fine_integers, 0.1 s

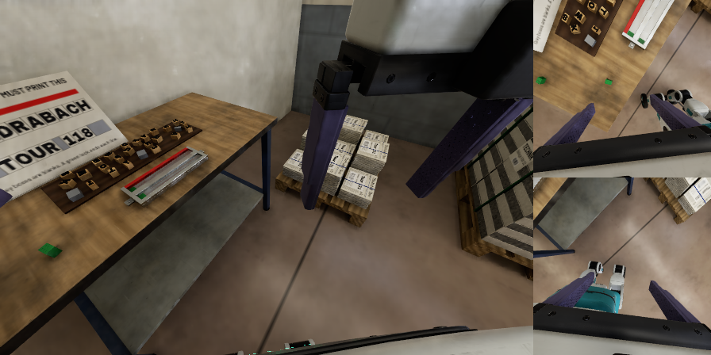R 269 -143 306, 0 0 -100, 0 -100 0, 128. L 368 451 248, 0 0 -100, 0 -100 0, 128. Base. Camera 150 -10 465, 69 -9 -72, -12 -99 0
26928,-14293,30604,-31405,21,6,12800,36802,45140,24800,-31414,3,5,12800,0,0,0

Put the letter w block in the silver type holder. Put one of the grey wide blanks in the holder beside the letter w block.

26919,-14280,30606,-31406,16,5,12800,36804,45148,24802,-31417,1,1,12800,555,1,2
